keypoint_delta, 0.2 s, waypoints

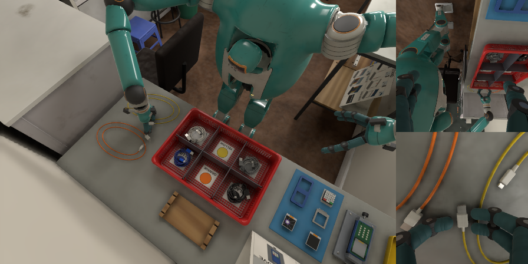R -222 798 443, 0 100 5, -1 -5 100, 24, tips 0 -21 129, 12 20 131, -12 20 131. L 426 579 287, -54 77 35, -55 -1 -83, 126, tips 0 75 146, 12 -74 146, -12 -73 147. Base. Camera 1620, -1 89 45, 100 1 0

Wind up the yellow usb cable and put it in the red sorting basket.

R500502500500499505500500496t500502500i500498500m500498500 L500500500t500500500i500500500m500500500 B500500500
